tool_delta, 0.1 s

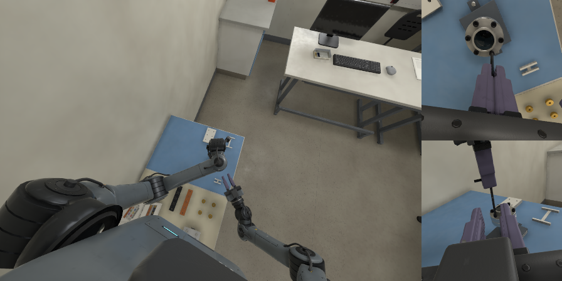R 88 832 68, -41 0 91, 91 0 41, 24. L 30 824 188, 0 100 0, 56 0 -83, 4. Base. Camera 1013, 0 94 33, 100 0 0

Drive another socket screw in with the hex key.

R500500500 L500501504500500500496 B500500500
